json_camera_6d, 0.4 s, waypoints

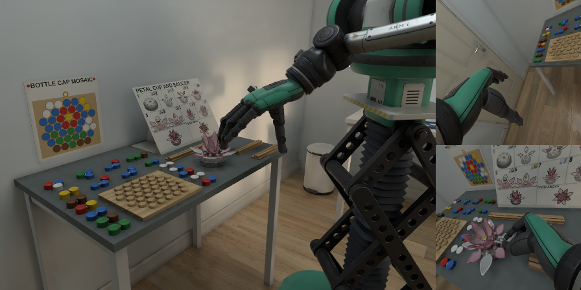R 30 -39 1295, -41 83 -39, -80 -12 59, 0, tips 16 38 124, 16 54 126, 7 44 67, -10 41 60, -21 40 54. L 68 -2 624, -15 94 31, 99 12 12, 96, tips 15 12 123, 21 -106 124, 4 -106 125, -13 -107 122, -28 -104 102. Base. Camera 476, 1 -95 -32
{"right": {"position": [0.030, -0.039, 1.295], "rotation": [-0.442, -0.550, -0.708, -0.797, -0.121, 0.591], "gripper": 0.000, "thumb": [0.016, 0.038, 0.124], "index": [0.016, 0.054, 0.126], "middle": [0.007, 0.044, 0.067], "ring": [-0.010, 0.041, 0.060], "little": [-0.021, 0.040, 0.054]}, "left": {"position": [0.068, -0.002, 0.624], "rotation": [-0.080, -0.323, 0.943, 0.986, 0.116, 0.124], "gripper": 0.096, "thumb": [0.015, 0.012, 0.123], "index": [0.021, -0.106, 0.124], "middle": [0.004, -0.106, 0.125], "ring": [-0.013, -0.107, 0.122], "little": [-0.028, -0.104, 0.102]}, "base": [0.000, 0.000, 0.000]}

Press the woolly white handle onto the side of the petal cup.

{"right": {"position": [0.027, -0.035, 1.292], "rotation": [-0.397, -0.575, -0.715, -0.783, -0.195, 0.591], "gripper": 0.000, "thumb": [0.016, 0.043, 0.123], "index": [0.017, 0.048, 0.124], "middle": [0.007, 0.044, 0.067], "ring": [-0.010, 0.041, 0.060], "little": [-0.021, 0.040, 0.054]}, "left": {"position": [0.069, -0.002, 0.624], "rotation": [-0.080, -0.323, 0.943, 0.986, 0.116, 0.124], "gripper": 0.096, "thumb": [0.015, 0.012, 0.123], "index": [0.021, -0.106, 0.124], "middle": [0.004, -0.106, 0.125], "ring": [-0.013, -0.107, 0.122], "little": [-0.028, -0.104, 0.102]}, "base": [0.000, 0.000, 0.000]}
